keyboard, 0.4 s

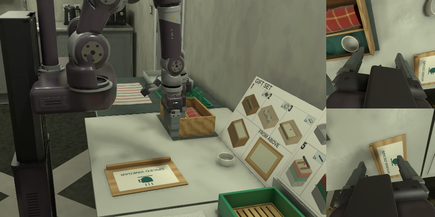R 37 477 1096, 1 100 1, 23 0 -97, 85. L 90 500 1324, 14 99 -1, -9 0 -100, 85. Base. Camera 1486, 1 35 94, 100 -2 0

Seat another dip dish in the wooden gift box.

R> a9 r2 s61 x1 L> d61 f15 s74 k1 e6 l3
